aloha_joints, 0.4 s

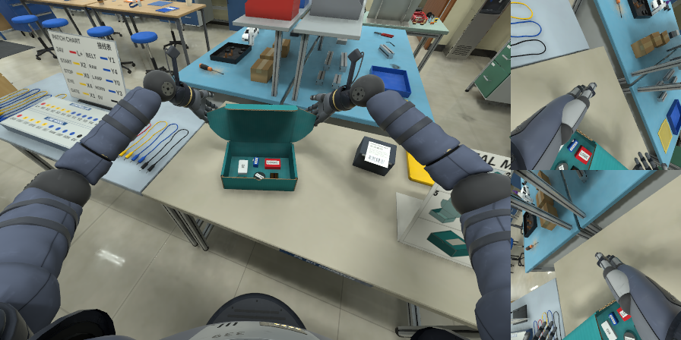R joints 67 37 -58 81 75 -55 113, 705 -106 225, 24 92 -29, 60 -38 -70, 29, tips 56 104 74, 27 143 97, 4 154 102, -18 145 98, -40 124 84. L joints 62 35 -48 81 70 -60 110, 705 121 225, 25 -92 -30, -60 -39 70, 30, tips 56 -104 74, 27 -143 97, 4 -153 102, -18 -145 97, -40 -124 84. Torso joints 678. Base. Head 2 50. Camera 127 4 584, 64 3 -77, 4 -100 0
[1.077, 0.616, -0.839, 1.412, 1.224, -1.054, 1.923, 0.31, 0.056, -0.104, 0.074, 0.027, -0.143, 0.097, 0.004, -0.153, 0.102, -0.018, -0.145, 0.097, -0.040, -0.124, 0.084, 1.173, 0.647, -1.019, 1.409, 1.304, -0.953, 1.973, 0.30, 0.056, 0.104, 0.074, 0.027, 0.143, 0.097, 0.004, 0.154, 0.102, -0.018, 0.145, 0.098, -0.040, 0.124, 0.084, 0.678, 0.000, 0.000, 0.000, 0.043, 0.881]

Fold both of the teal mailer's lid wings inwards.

[1.042, 0.630, -0.866, 1.574, 1.090, -1.060, 2.102, 0.31, 0.056, -0.104, 0.074, 0.027, -0.143, 0.097, 0.004, -0.153, 0.103, -0.018, -0.145, 0.098, -0.041, -0.124, 0.085, 1.155, 0.664, -1.049, 1.574, 1.148, -0.970, 2.178, 0.30, 0.056, 0.104, 0.074, 0.026, 0.143, 0.097, 0.004, 0.153, 0.102, -0.018, 0.144, 0.098, -0.040, 0.123, 0.085, 0.678, 0.000, 0.000, 0.000, 0.043, 0.881]
